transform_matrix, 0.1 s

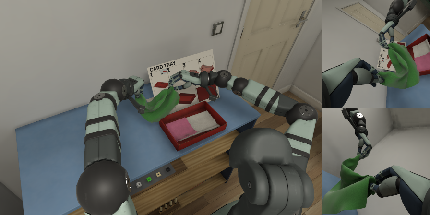R 587 -165 349, 36 65 -67, 42 53 74, 0, tips 15 38 102, 18 49 105, 4 49 105, -10 44 102. L 578 -11 382, 31 -15 -94, -56 77 -31, 0, tips 13 -35 106, 19 -44 106, 4 -42 106, -11 -39 102. Base. Camera 15 195 911, 62 -33 -71, -47 -88 0
right matrix: -0.835 0.417 0.359 0.587 0.544 0.530 0.650 -0.165 0.081 0.738 -0.670 0.349; gripper: 0.000; thumb: 0.015 0.038 0.102; index: 0.018 0.049 0.105; middle: 0.004 0.049 0.105; ring: -0.010 0.044 0.102
left matrix: -0.767 -0.561 0.313 0.578 -0.622 0.769 -0.148 -0.011 -0.157 -0.308 -0.938 0.382; gripper: 0.000; thumb: 0.013 -0.035 0.106; index: 0.019 -0.044 0.106; middle: 0.004 -0.042 0.106; ring: -0.011 -0.039 0.102
base: 0.000 0.000 0.000

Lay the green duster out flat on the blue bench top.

right matrix: -0.824 0.437 0.361 0.586 0.555 0.495 0.669 -0.155 0.113 0.751 -0.650 0.341; thumb: 0.014 0.049 0.097; index: 0.017 0.038 0.101; middle: 0.004 0.045 0.103
left matrix: -0.773 -0.500 0.390 0.579 -0.567 0.820 -0.074 -0.011 -0.283 -0.278 -0.918 0.387; thumb: 0.015 -0.061 0.095; index: 0.016 -0.028 0.100; middle: 0.004 -0.034 0.102; ring: -0.011 -0.038 0.102
